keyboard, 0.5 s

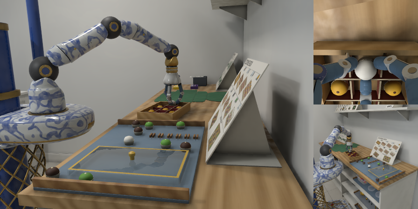R 73 261 1406, 0 100 0, 61 0 -79, 28, tips 0 -22 146, 19 11 147, -20 12 146. Base. Camera 307, -1 19 98, 100 4 0

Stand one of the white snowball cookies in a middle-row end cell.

> z6 thumb 0 -5 1 index 7 4 1 middle -5 3 1
